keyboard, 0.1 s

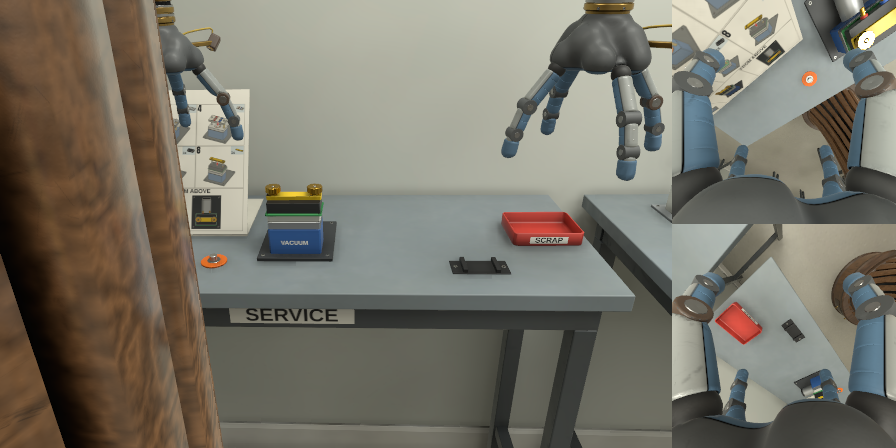R 359 227 740, 0 100 0, -100 0 -9, 195, tips 0 -110 179, 109 0 179, 0 109 179, -109 0 179. L -291 238 887, 0 100 0, 100 0 9, 195, tips 0 110 179, 110 0 179, 0 -110 179, -110 0 179. Base. Camera 465, -1 43 90, 100 2 0

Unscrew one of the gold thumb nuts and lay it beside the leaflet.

L> d2 f1 e1 x2 thumb 0 -4 0 index -5 0 0 middle 0 5 0 ring 5 0 0
